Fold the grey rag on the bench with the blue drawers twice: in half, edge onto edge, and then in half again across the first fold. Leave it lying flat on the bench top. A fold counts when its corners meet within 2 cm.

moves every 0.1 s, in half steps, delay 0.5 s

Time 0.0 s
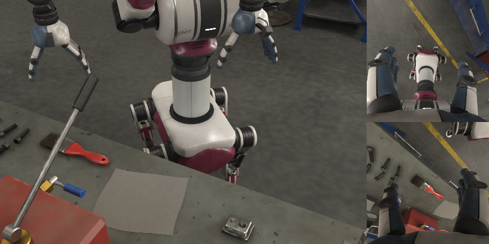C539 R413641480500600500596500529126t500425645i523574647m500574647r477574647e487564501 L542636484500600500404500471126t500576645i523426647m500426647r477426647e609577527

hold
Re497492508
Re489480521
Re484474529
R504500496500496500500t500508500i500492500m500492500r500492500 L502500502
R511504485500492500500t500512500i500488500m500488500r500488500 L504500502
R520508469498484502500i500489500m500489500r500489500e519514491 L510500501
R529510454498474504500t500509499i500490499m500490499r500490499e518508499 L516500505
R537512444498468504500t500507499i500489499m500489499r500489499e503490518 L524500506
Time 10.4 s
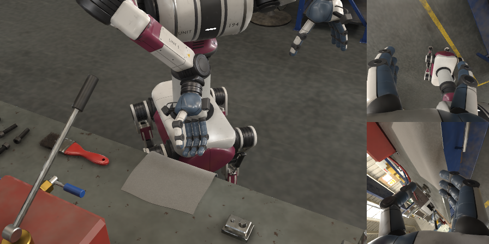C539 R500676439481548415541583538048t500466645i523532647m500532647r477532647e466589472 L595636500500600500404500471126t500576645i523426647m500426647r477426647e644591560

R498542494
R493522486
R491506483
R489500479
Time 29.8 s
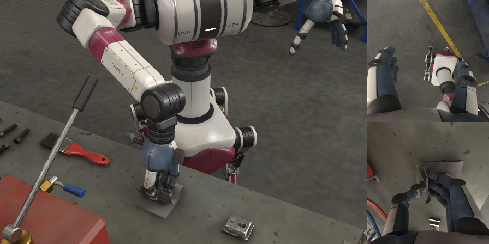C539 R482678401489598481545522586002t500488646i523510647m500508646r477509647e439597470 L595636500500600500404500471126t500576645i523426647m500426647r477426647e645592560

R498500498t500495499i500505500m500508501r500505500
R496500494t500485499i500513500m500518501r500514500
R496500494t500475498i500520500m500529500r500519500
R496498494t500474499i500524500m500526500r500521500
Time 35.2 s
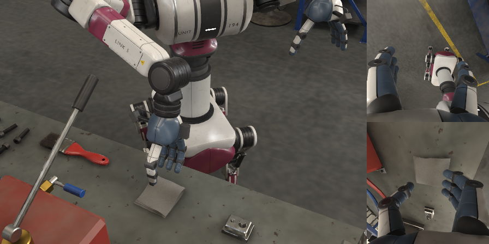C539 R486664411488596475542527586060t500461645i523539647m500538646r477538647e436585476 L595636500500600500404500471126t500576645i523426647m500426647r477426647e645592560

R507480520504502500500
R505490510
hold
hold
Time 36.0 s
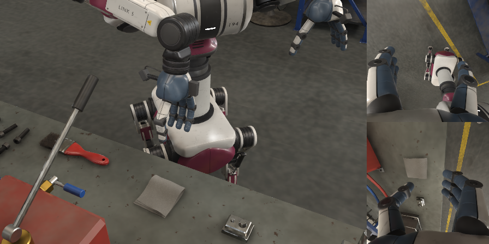C539 R491650425490598481545522586060t500461645i523538647m500538646r477538647e434578482 L595636500500600500404500471126t500576645i523426647m500426647r477426647e644591560

hold
hold
hold
hold
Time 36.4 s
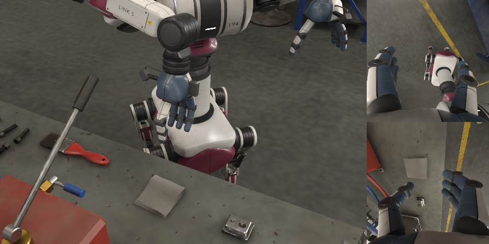C539 R491650425490598481545522586060t500461645i523538647m500538646r477538647e434578482 L595636500500600500404500471126t500576645i523426647m500426647r477426647e644591560

hold
hold
hold
hold
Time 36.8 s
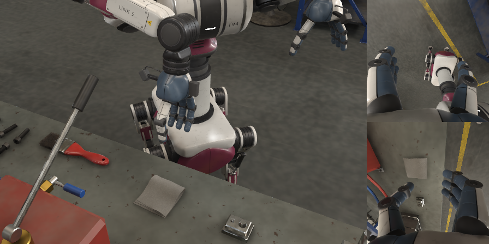C539 R491650425490598481545522586060t500461645i523538647m500538646r477538647e434578482 L595636500500600500404500471126t500576645i523426647m500426647r477426647e644591560

done
